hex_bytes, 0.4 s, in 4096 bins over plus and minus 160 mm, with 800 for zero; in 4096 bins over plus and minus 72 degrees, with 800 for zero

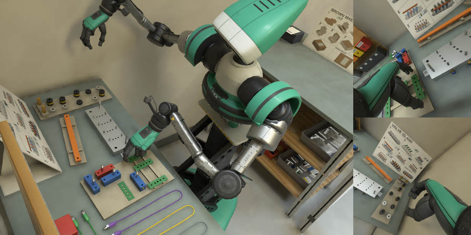R -231 678 1099, 0 100 -1, -81 -1 -59, 30, tips 15 24 124, 24 69 125, 6 69 125, -10 40 66, -21 39 59. L -4 905 738, -1 100 0, 78 1 63, 86, tips 15 4 124, 23 -97 125, 6 -98 125, -10 -40 66, -21 -39 60. Base. Camera 1801, 11 68 72, 99 -16 0

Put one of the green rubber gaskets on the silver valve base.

800800800800800800AFC8008008008008008008008008008008008008008008007FE7FA8BD7F28017FF196800800800800800800800800800800800800800800800800800800
